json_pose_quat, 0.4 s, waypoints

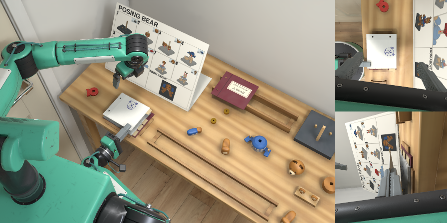R 534 53 39, 97 -24 -1, -3 -7 -100, 1. L 641 75 230, 6 29 -95, 92 -39 -6, 110. Base. Camera -145 -461 1522, 46 23 -86, 38 -92 -4
{"right": {"position": [0.534, 0.053, 0.039], "rotation": [0.411, -0.458, 0.542, -0.572], "gripper": 0.001}, "left": {"position": [0.641, 0.075, 0.230], "rotation": [0.108, -0.827, -0.542, -0.106], "gripper": 0.110}, "base": [0.000, 0.000, 0.000]}

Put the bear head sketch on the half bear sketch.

{"right": {"position": [0.534, 0.053, 0.029], "rotation": [0.409, -0.461, 0.544, -0.570], "gripper": 0.000}}
